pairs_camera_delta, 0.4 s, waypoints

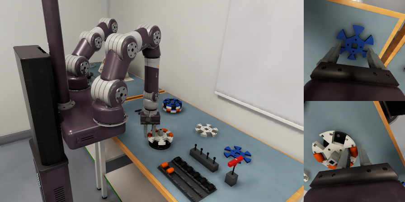R -13 173 1115, -4 91 41, -100 0 -10, 29. L -262 33 1423, -5 91 41, -57 -36 74, 80. Base. Camera 669, 4 -91 -41

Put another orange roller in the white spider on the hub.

R: position x=+5 y=-21 z=-18 rotation rx=-0.2 ry=+2.1 rz=+0.9 grip=+6 | L: position x=+0 y=+0 z=+0 rotation rx=+0.1 ry=+0.0 rz=+0.0
